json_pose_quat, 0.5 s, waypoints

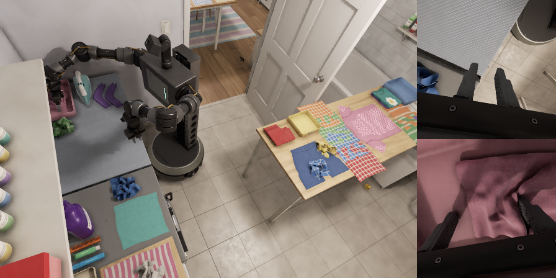R 638 -535 860, 20 -7 -98, -34 -94 0, 96. L 437 174 1003, 0 0 -100, -100 8 0, 28. Base. Camera 775 970 2238, -45 -34 -83, -71 70 9
{"right": {"position": [0.638, -0.535, 0.860], "rotation": [0.018, 0.980, -0.170, 0.103], "gripper": 0.096}, "left": {"position": [0.437, 0.174, 1.003], "rotation": [0.002, -0.678, 0.735, -0.001], "gripper": 0.028}, "base": [0.000, 0.000, 0.000]}

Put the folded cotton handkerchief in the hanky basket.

{"right": {"position": [0.635, -0.546, 0.890], "rotation": [0.017, 0.979, -0.170, 0.109], "gripper": 0.088}, "left": {"position": [0.437, 0.175, 1.003], "rotation": [0.002, -0.683, 0.730, 0.000], "gripper": 0.027}, "base": [0.001, 0.000, 0.000]}
